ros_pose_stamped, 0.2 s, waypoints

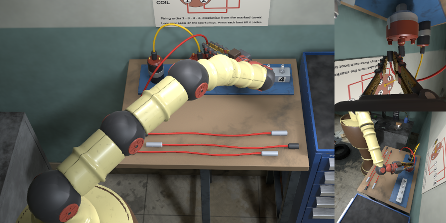R 722 -495 1099, 84 48 -24, -50 86 -2, 18. Camera -588 -288 2455, 61 -1 -79, -11 -99 -7
pose: {position: {x: 0.7224, y: -0.4951, z: 1.0993}, orientation: {x: -0.214, y: 0.759, z: 0.151, w: 0.596}}
gripper: {position: 0.0179}

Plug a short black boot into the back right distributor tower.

pose: {position: {x: 0.7245, y: -0.4944, z: 1.0981}, orientation: {x: -0.202, y: 0.759, z: 0.159, w: 0.598}}
gripper: {position: 0.0000}
